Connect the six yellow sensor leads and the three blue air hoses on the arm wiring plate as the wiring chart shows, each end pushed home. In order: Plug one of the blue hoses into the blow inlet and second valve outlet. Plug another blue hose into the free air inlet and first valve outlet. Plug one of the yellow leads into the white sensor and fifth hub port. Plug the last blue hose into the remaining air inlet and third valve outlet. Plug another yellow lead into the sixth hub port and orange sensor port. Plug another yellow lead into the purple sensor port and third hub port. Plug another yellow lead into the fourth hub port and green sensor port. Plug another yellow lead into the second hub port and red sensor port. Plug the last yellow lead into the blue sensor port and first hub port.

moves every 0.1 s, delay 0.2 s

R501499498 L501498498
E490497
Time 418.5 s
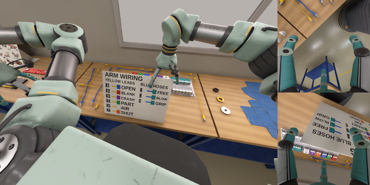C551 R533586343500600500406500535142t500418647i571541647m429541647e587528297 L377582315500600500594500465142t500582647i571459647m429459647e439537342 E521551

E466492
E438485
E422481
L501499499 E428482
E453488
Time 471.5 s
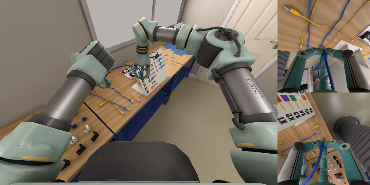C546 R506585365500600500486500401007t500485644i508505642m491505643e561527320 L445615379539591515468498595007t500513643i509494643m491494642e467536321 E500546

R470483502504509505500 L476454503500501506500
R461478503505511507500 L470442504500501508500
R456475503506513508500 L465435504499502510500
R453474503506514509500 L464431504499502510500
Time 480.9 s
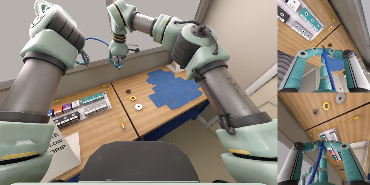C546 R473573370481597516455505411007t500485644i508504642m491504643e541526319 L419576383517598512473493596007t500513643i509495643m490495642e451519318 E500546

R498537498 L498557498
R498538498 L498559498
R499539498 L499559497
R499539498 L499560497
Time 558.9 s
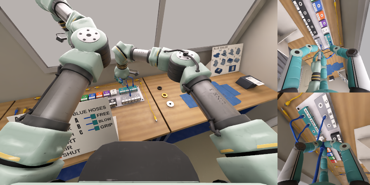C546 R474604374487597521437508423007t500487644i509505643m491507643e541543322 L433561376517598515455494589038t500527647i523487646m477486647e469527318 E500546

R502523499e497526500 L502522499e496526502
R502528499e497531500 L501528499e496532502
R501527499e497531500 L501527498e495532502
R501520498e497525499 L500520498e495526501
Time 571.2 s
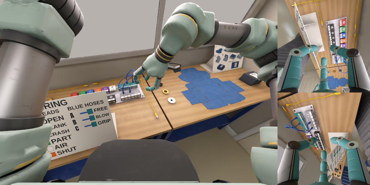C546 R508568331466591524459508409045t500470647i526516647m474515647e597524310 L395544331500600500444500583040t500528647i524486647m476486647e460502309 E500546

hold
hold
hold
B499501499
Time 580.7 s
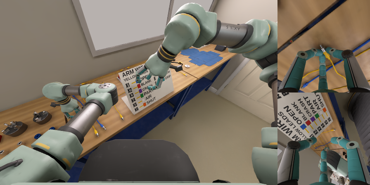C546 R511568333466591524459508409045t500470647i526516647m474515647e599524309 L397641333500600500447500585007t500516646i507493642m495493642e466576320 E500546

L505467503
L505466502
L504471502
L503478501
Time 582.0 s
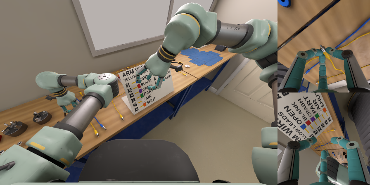C546 R511568333466591524459508409045t500470647i526516647m474515647e599524309 L400626335501600500447500585007t500516646i507493642m495493642e468564322 E500546

L527449521505503487500
L531441524505504485500
L531436524506504485500
L529432523506504485500
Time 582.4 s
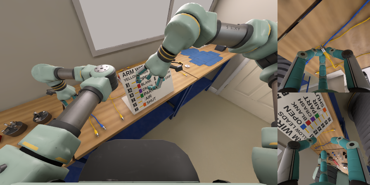C546 R511568333466591524459508409045t500470647i526516647m474515647e599524309 L407614340511599504450502586007t500515646i507493642m495493642e468549322 E500546

L526429520506504486500
L523427518505505487500
L522426517506505488500
L521426517506505488500
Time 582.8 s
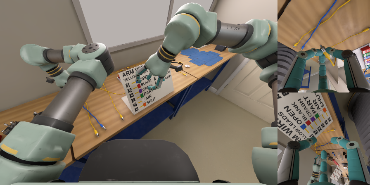C546 R511568333466591524459508409045t500470647i526516647m474515647e599524309 L416594348527596509454504589007t500515646i507493642m495493642e467530320 E500546

L521425517506504488500
L521425516506504488500
L521425516506504488500
L521425516506505489500
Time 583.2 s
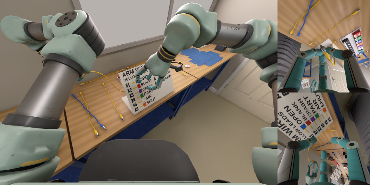C546 R511568333466591524459508409045t500470647i526516647m474515647e599524309 L424568355541590514459504591007t500515646i507493642m495493642e463512314 E500546

L521426516507504489500
L521426516507504489500e474465479
L520430515507504489500
L518435513506504490500
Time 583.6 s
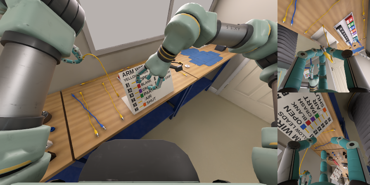C546 R511568333466591524459508409045t500470647i526516647m474515647e599524309 L430548360550585517464503593007t500515646i507493642m495492642e457499307 E500546

L515448510505503492500e475483487
L511461507504501494500
L507476504
hold
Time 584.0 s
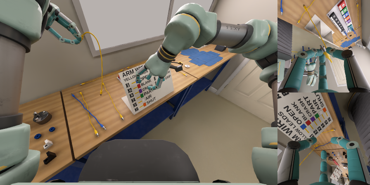C546 R511568333466591524459508409045t500470647i526516647m474515647e599524309 L436529364559579519468501595007t500515646i507493642m495492642e449492302 E500546

hold
L500497498501500499500
hold
L499499498
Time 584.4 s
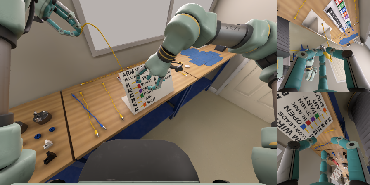C546 R511568333466591524459508409045t500470647i526516647m474515647e599524309 L437525365561577521467500595007t500515646i507493642m495492642e448491301 E500546

hold
B500500503
B499499513
B497497530
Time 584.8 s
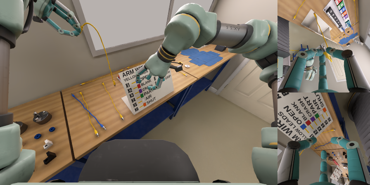C546 R511568333466591524459508409045t500470647i526516647m474515647e599524309 L437525365561576521468500595007t500515646i507493642m495492642e448491301 E500546

B495494547
B494493560
B494492567
B494492569
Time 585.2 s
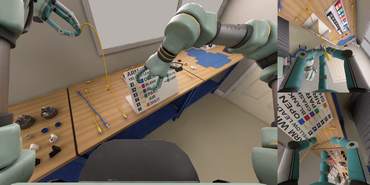C546 R511568333466591524459508409045t500470647i526516647m474515647e597524310 L437525365561576521468500595007t500515646i507493642m495492642e447491298 E500546

B494493565
B494494555
L501499499 B496495541
B498497523
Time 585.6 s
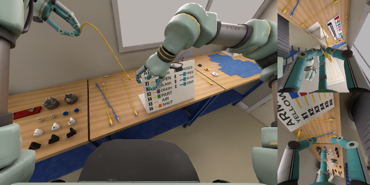C546 R511568333466591524459509409045t500470647i526516647m474515647e598524310 L437525365561576521468500595007t500515646i507493642m495492642e447491300 E500546

hold
hold
hold
hold
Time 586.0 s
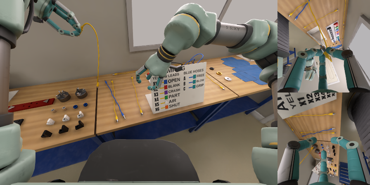C546 R511568333467591524459509409045t500470647i526516647m474515647e599524309 L437525365561576521468500595007t500515646i507493642m495492642e448491301 E500546

hold
hold
R498502501 L500501498
R495507504 L500504499
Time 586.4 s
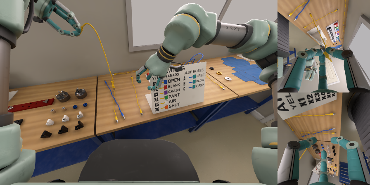C546 R511568333466591524459508409045t500470647i526516647m474515647e599524309 L437525365561576521468500595007t500515646i507493642m495492642e448491301 E500546

R489514509 L500509499
R484520513 L500513499
R479527517 L500517498
R475533520 L501520498
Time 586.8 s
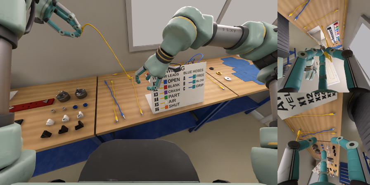C546 R509571335466591524459508409045t500470647i526516647m474515647e596526311 L437527365561576521468500595007t500515646i507493642m495492642e449492301 E500546

R472536522 L501522498
R471537522 L501523499
R471538523 L500523499
R472537523 L500523498
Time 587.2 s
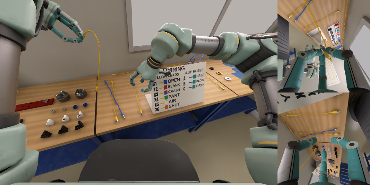C546 R501581341467591523459508409045t500470647i526516647m474515647e589533316 L438533365561576521468500595007t500515646i507493642m495492642e452494303 E500546

R472538523 L501523498
R472537523 L501523498
R471538523 L501523498
R471538523 L500524498
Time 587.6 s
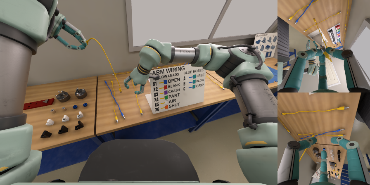C546 R492593349466591523459508409045t500470647i526516647m474515647e580541321 L438541365561576521468500595007t500515646i507493642m495492642e454496305 E500546

R471538524 L500524498
R472537523 L501523499500501501500
R474534521 L501521499
R477530518 L501518498
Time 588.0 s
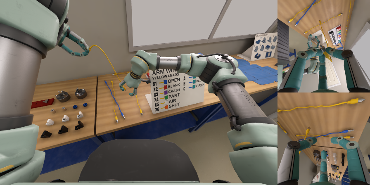C546 R483605356467591523459508409045t500470647i526516647m474515647e569549324 L437549365561576521468500595007t500515646i507493642m495492642e456500307 E500546

R483523514 L501514498500500500500
R488516510 L501510498
hold
R497504502
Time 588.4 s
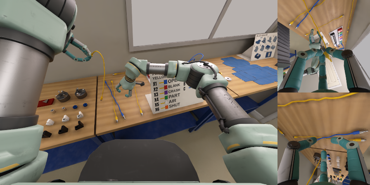C546 R476615363467591523459508409045t500470647i526516647m474515647e561555324 L438555365561577521468500595007t500515646i507493642m495492642e457502309 E500546

hold
hold
hold
hold
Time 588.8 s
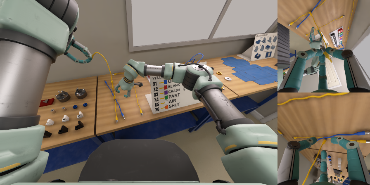C546 R475617364466591524459508409045t500470647i526516647m474515647e560556324 L438556365561577521468500595007t500515646i507493642m495492642e457502309 E500546

hold
hold
R503498494
R503499488500501500500
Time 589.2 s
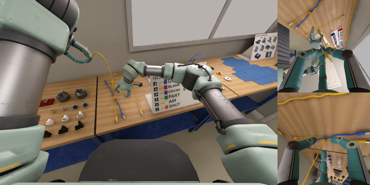C546 R474617364466591524459508409045t500470647i526516647m474515647e560556324 L438556365561577521468500595007t500515646i507493642m495492642e457503309 E500546

R501501481499504502500
R496504477498507503500
R487508478496512506500
R478512482494516507500
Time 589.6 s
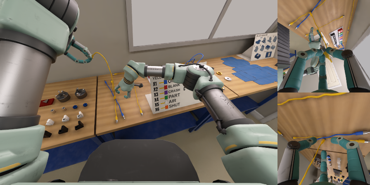C546 R474617359466591524456507411045t500470647i526516647m474515647e562557324 L438556365561577521468500595007t500515646i507493642m495492642e457502309 E500546

R471516490493517508500
R469519499493516507500
R471521512495512505500
R474523521
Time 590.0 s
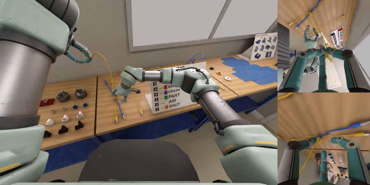C546 R467622356463590524441498419045t500470647i526516647m474515647e556563324 L438556365561577521468500595007t500515646i507493642m495492642e457503309 E500546

R478525526499504502500
R482525525
R486524520
R490520513t500505500i497498500m504498500
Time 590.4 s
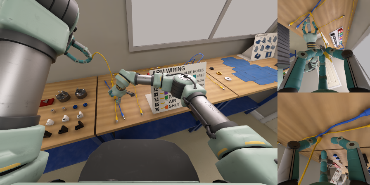C546 R460629362463590523436494423045t500470647i526516647m474515647e546570322 L438556365561577521468500595007t500515646i507493642m495492642e457503309 E500546

R494514507t500512500i490494500m510494500
R497508503t500508497i490494496m510494496
Rt500502500i498499500m502498500
Rt500502500i498499500m502499500
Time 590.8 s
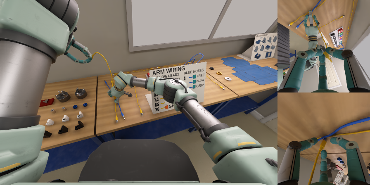C546 R456635366462590524436493423032t500477647i521512647m479512647e541573321 L438556365561577521468500595007t500515646i507493642m495492642e457502309 E500546

Rt500513496i486492494m514492494
Rt500502501i499499501m501499501
Rt500505498i494496497m507496497
Rt500510495i488493493m513493492
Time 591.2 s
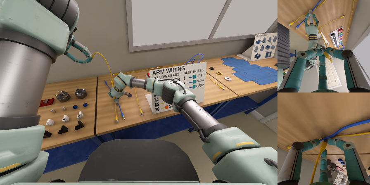C546 R456636367462589524436494423013t500485644i512507643m488507644e541574321 L438556365561577521468500595007t500515646i507493642m495492642e457502309 E500546

Rt500498501i503501502m497502502
Rt500499501i501501501m499500501
Rt500509496i488493494m512493494
Rt500521488i475486482m525485481
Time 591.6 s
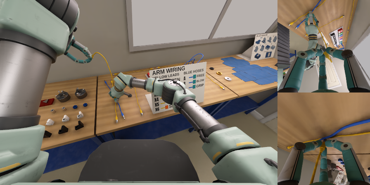C546 R456636367462589524436494423013t500485645i513507644m488507645e541574321 L438556365561577521468500595007t500515646i507493642m495492642e457503309 E500546

Rm524486482
Rt500521487i476486481m525485480
Rt500524484i471484475m529483475
Rt500525483i471483474m529482474
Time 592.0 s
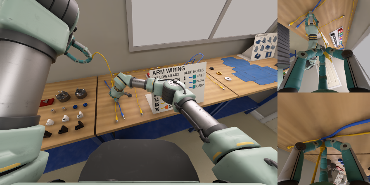C546 R456636367462589524436494423008t500487644i510506643m490506643e541574321 L438556365561577521468500595007t500515646i507493642m495492642e457503309 E500546

Ri470483474
hold
hold
hold
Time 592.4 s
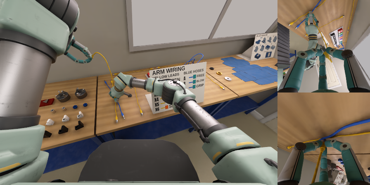C546 R456636367462589524436494423007t500487644i510506643m491506643e541574321 L438556365561577521468500595007t500515646i507493642m495492642e457503309 E500546

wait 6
R502498498
hold
hold
hold
R505493498500499499500 L502504498
R509486497500498498500 L504512498
R517475495500495495500 L506525497
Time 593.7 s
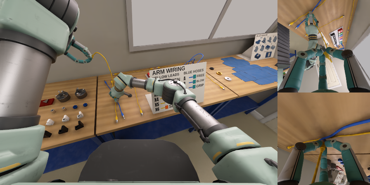C546 R456636367462589524436494423007t500487644i510506643m491506643e541573321 L438556365561577521468500595007t500515646i507493642m495492642e457503309 E500546

R524464493499493493500 L509536497
R532452491499491490500 L511549497
R538444489498489488500 L513558497
R542439488498488487500m528481475 L514564496
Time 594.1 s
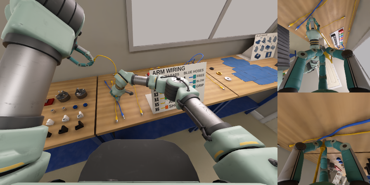C546 R462627365467592522441497420007t500487644i510506643m491506643e546565323 L440566365561576521468500595007t500515646i507493642m495492642e460507312 E500546

R542437488497488487500 L515566496
R538437488497489488500 L517565497
R533439490496491489500 L520563498
R525443492496493490500 L524560500
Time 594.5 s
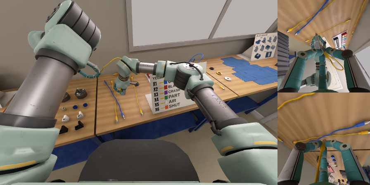C546 R474611363476596517450503414007t500487644i510506643m491506643e553548324 L443584364561576521468500595007t500515646i507493642m495492642e465520316 E500546

R517446494495495491500 L528556501
R510449496495498492500 L532553503
R505451497495499493500 L535551504
R503452499495500494500 L536550505
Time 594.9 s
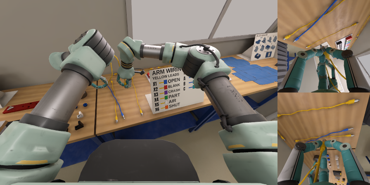C546 R482592360486598511457504410007t500487644i510506643m491506643e553534322 L452605365561576520468500595007t500515646i507493642m495492642e472533319 E500546

R502452499495500494500 L537549505e518534499
R501452499495501494500 L537549505e511523499
R501453499496501494500 L537548506e505517500
R501457499496501494500 L534544505e503515500
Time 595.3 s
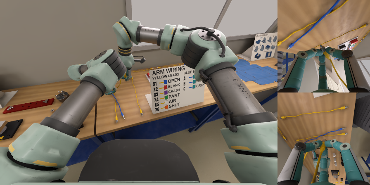C546 R482579360492599506457502410007t500487644i510506643m491506643e546524319 L461619367561577520468500595007t500515646i507493642m495492642e478544319 E500546

R501462499497500495500 L530539505e500515501
R501470498497500496500 L523530503e500515501
R501478498 L517520502e501511500
R501486498 L510511500e499508501
